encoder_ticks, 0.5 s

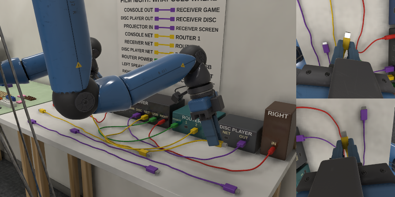R joints 19 -2 108 -18 -97 62, 411 -400 95, 3 -34 -94, -100 -10 0, 15. L joints -28 -1 106 -21 -108 92, 413 127 95, 11 32 -94, 94 -33 0, 15. Torso joints 682. Base. Camera -264 -700 426, 75 59 -29, 62 -79 0
2259,2027,3271,1839,946,2756,15,1735,2038,3258,1812,824,3094,15,682,0,0,2048

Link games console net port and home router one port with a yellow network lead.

2153,2004,3294,1889,1011,2539,0,1815,2022,3277,1836,945,2754,0,682,0,0,2048
